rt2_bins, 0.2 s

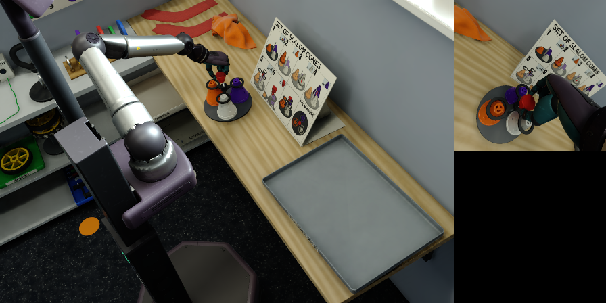R 514 308 164, 0 0 -100, 98 -22 0, 20, tips 16 23 124, 15 70 125, 6 45 63, -10 42 56, -22 41 51. Base. Camera -191 -992 1434, 29 58 -76, 79 -60 -16

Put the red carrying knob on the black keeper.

0 128 126 128 128 128 128 243 128 128 128 128 128 128 128 128 128 128 128 128 128 128 128 128 128 128
